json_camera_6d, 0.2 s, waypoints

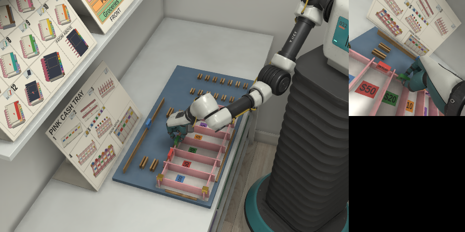R 10 85 1598, 3 71 70, -92 -25 29, 0, tips 15 35 124, 16 56 126, 6 45 63, -10 43 56, -22 42 51. Base. Camera 1261, -2 -71 -70
{"arm": {"position": [0.010, 0.085, 1.598], "rotation": [-0.385, 0.657, -0.648, -0.923, -0.253, 0.291], "gripper": 0.000, "thumb": [0.015, 0.035, 0.124], "index": [0.016, 0.056, 0.126], "middle": [0.006, 0.045, 0.063], "ring": [-0.010, 0.043, 0.056], "little": [-0.022, 0.042, 0.051]}, "base": [0.000, 0.000, 0.000]}

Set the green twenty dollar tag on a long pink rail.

{"arm": {"position": [0.010, 0.086, 1.598], "rotation": [-0.385, 0.657, -0.648, -0.923, -0.253, 0.292], "gripper": 0.000, "thumb": [0.015, 0.034, 0.124], "index": [0.016, 0.056, 0.126], "middle": [0.006, 0.045, 0.063], "ring": [-0.010, 0.043, 0.056], "little": [-0.022, 0.042, 0.051]}, "base": [0.000, 0.000, 0.000]}
